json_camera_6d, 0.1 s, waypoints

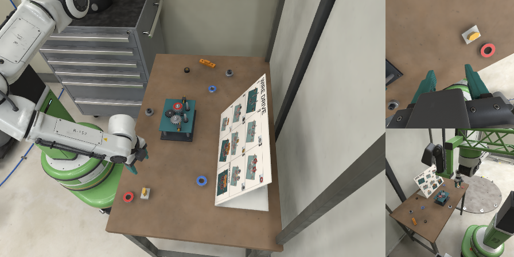R -198 127 935, 6 55 83, -49 74 -46, 60. Base. Camera 935, -6 -56 -83
{"arm": {"position": [-0.198, 0.127, 0.935], "rotation": [0.870, 0.379, -0.315, -0.489, 0.741, -0.461], "gripper": 0.060}, "base": [0.000, 0.000, 0.000]}

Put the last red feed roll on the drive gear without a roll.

{"arm": {"position": [-0.226, 0.193, 0.924], "rotation": [0.788, 0.482, -0.383, -0.612, 0.675, -0.411], "gripper": 0.060}, "base": [0.000, 0.000, 0.000]}
